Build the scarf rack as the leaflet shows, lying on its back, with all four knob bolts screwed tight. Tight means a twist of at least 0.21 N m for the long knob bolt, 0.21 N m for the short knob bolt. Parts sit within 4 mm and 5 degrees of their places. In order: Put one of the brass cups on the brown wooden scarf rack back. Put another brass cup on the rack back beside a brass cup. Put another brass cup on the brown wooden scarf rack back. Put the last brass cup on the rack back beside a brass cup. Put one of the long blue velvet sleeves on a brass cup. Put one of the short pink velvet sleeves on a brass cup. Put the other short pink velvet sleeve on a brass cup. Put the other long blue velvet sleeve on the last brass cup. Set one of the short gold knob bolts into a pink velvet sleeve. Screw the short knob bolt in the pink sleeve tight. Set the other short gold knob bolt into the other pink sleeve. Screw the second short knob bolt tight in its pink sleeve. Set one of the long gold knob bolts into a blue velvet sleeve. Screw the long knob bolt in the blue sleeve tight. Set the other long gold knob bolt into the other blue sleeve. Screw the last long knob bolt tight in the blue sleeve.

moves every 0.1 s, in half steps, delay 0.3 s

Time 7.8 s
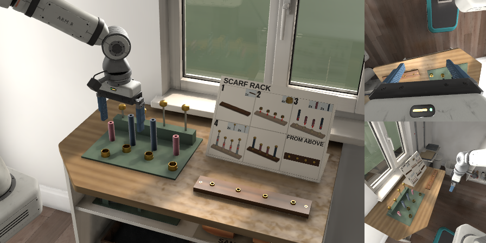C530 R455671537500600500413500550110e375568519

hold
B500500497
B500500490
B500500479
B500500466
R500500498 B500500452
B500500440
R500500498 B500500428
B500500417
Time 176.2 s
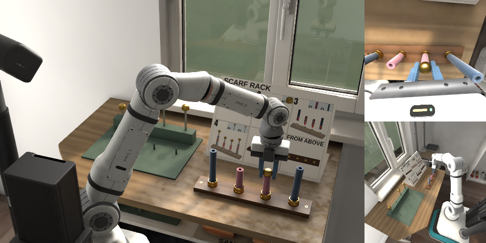C530 R562735563500600501594500466029e481641535

hold
hold
R500500500500500500516
hold
hold
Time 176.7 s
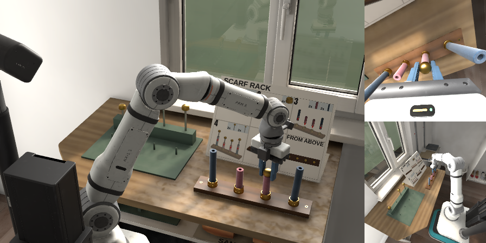C530 R562735563500600501575500434029e481641535

hold
hold
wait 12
R500500500500488500500
R500500500500464500500
R500500500500446500500
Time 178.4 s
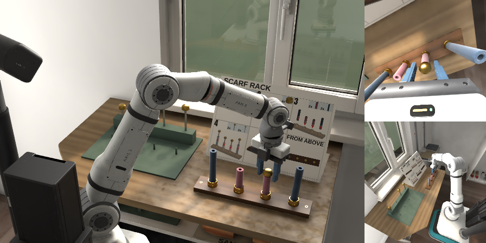C530 R562735563500600501575500434045e481641535

R500498500500438500500
R500498500500438500500
R500500500500438500500
R500500500500438500500
R498500500500438500500
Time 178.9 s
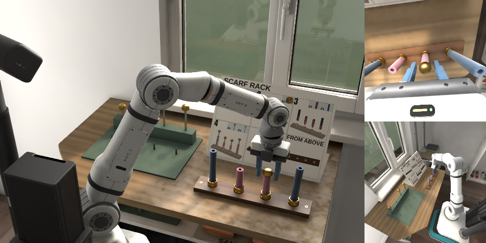C530 R563735563500600501593500464045e481642535

R498500500502438500500
R500500500502438500500
R500500498500440500500
R500500498500440500500
R500498500500438500500
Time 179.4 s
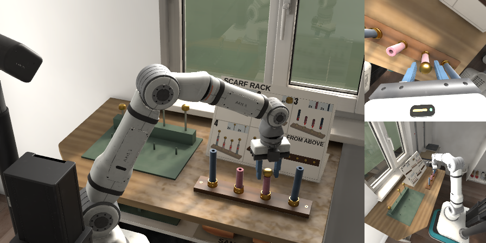C530 R562735563500600501598500521045e481642535

R500498500500438500500
R500500500500438500500
R500500500500438500500
R500500500500438500500
R500500500500438500500
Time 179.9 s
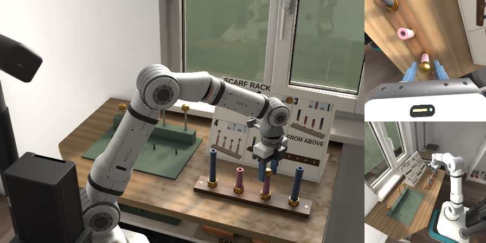C530 R562735563499600501570500571045e481642535

R500500500500438500500
R500500500500438500500
R498500500500440500500
R500500500500440500500
R500498500500438500500
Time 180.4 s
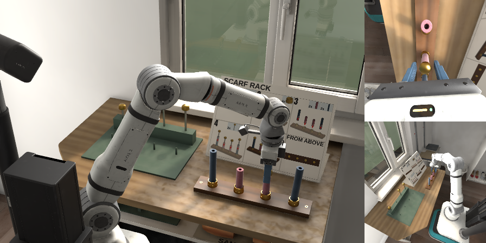C530 R562735563499600500513500599045e481642535

R500498500500438500500
R500500500500438500500
R500500500500438500500
R500500500500438500500
R500500500500450500500
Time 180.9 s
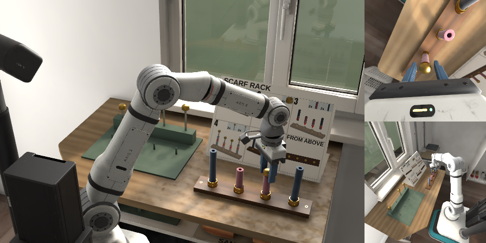C530 R562735563499600500462500593045e481642535

R500500500500474500500
hold
hold
hold
hold
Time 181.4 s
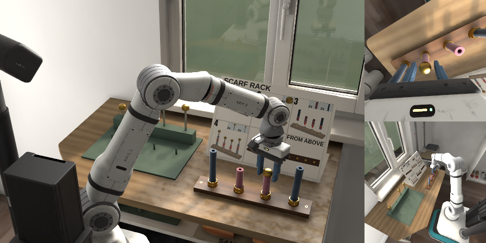C530 R562735563499600499425500566045e481642535

hold
hold
R500500500500500500495
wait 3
R500498500500500500495
hold
R500500500500500500495
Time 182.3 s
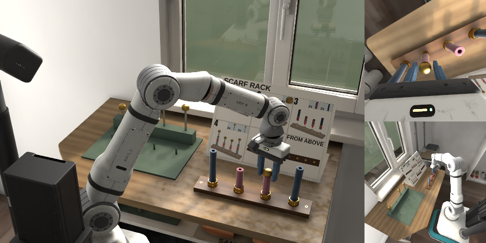C530 R562735563499600499425500566040e481642535

hold
R500500500500500500495
hold
R500500500500500500495
hold
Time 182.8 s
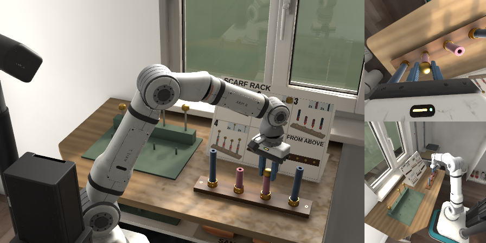C530 R562735563499600499425500566030e481642535

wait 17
R500500500500516500500
R500500500500546500500
R500500500500570500500
R500500500500580500500
R500500500500580500500
R500500500500580500500
